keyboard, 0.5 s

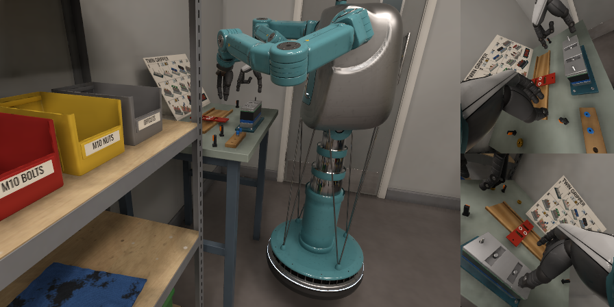R 86 209 1276, 0 100 1, -97 0 24, 56, tips 15 -2 124, 15 95 127, 6 44 74. L -16 207 1085, 0 100 -2, 29 -2 -96, 21, tips 15 -29 125, 23 -64 126, 6 -65 126. Base. Camera 1210, 1 37 93, 100 -3 0

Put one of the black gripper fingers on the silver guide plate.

R> a9 r2 w70 q12 x31 thumb 0 18 0 index 0 -16 0
